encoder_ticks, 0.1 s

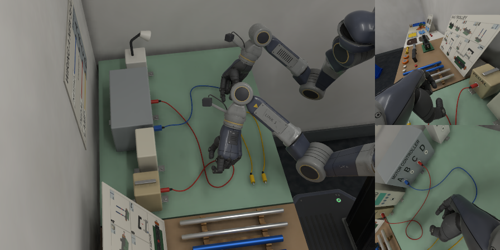R joints 69 27 -39 111 52 -103 81, 447 -280 135, 30 84 -46, 44 -54 -71, 16, tips 15 25 124, 15 69 125, 6 43 74, -10 40 66, -21 39 59. L joints -43 53 2 62 -51 -115 117, 551 -6 142, 44 0 -90, -1 -100 -1, 15, tips 17 -26 106, 17 -68 108, 7 -44 74, -10 -40 66, -21 -39 59. Torso joints 529. Base. Camera 711 783 1306, -7 -63 -77, -99 14 -2
2834,2358,1600,3309,2639,875,2967,16,15,25,124,15,69,125,6,43,74,-10,40,66,-21,39,59,1559,2654,2066,2759,1467,738,3381,15,17,-26,106,17,-68,108,7,-44,74,-10,-40,66,-21,-39,59,529,0,0,2048

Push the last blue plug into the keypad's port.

2863,2344,1580,3309,2622,896,2814,17,15,24,124,15,69,125,6,43,74,-10,41,66,-21,39,59,1559,2654,2066,2759,1467,738,3381,15,17,-26,106,17,-68,108,7,-44,74,-10,-40,65,-21,-40,60,529,0,0,2048
